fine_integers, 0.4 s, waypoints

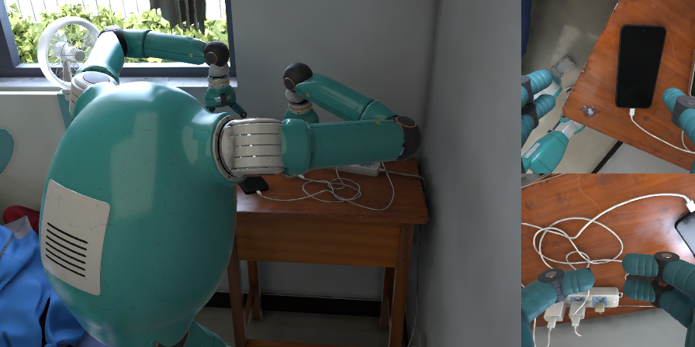R 446 -105 901, 20 6 -98, -28 96 1, 21, tips 0 -19 129, 12 19 130, -12 19 131. L 433 161 904, 0 0 -100, 82 -57 0, 94, tips 0 56 145, 12 -55 146, -12 -55 147. Base. Camera -654 -791 1585, 69 53 -50, 58 -81 -5
44601,-10486,90136,-4068,29005,523,2111,0,-1943,12932,1152,1858,13024,-1152,1898,13081,43267,16128,90364,27815,14528,4,9407,0,5647,14550,1152,-5474,14647,-1152,-5465,14651,0,0,0

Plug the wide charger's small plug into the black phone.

done
